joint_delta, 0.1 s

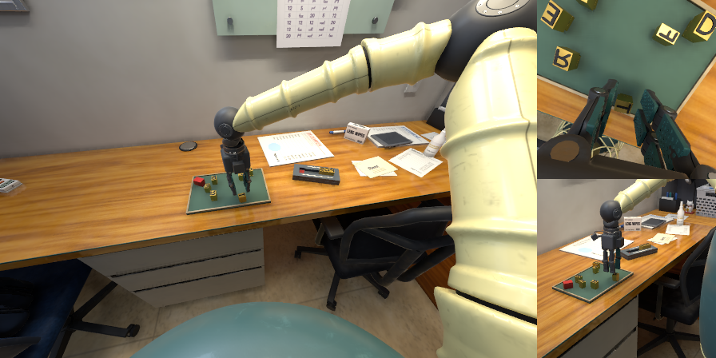R joints 125 14 64 111 119 65 61, 589 118 71, 0 0 -100, 36 -93 0, 35. Torso joints 426. Camera 134 2 511, 74 2 -67, 3 -100 0

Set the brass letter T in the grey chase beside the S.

R497500498501497496500500
